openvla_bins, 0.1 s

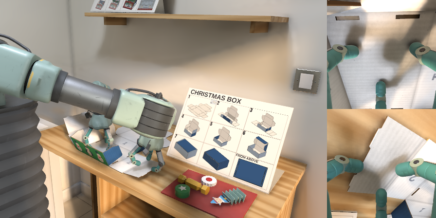R -64 206 1035, -20 88 43, -74 -43 52, 49, tips 0 -37 137, 26 15 133, -26 15 133. L -266 157 1194, -3 95 31, 20 -30 93, 81, tips 0 54 146, 40 -23 145, -38 -24 145. Base. Camera 540, 3 -95 -31

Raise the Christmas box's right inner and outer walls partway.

128 125 128 132 126 132 60 128 130 127 128 128 128 128 128 128 128 128 128 128 128 128 166 128 128 128 128 128 128 128 128 128 128 128 128
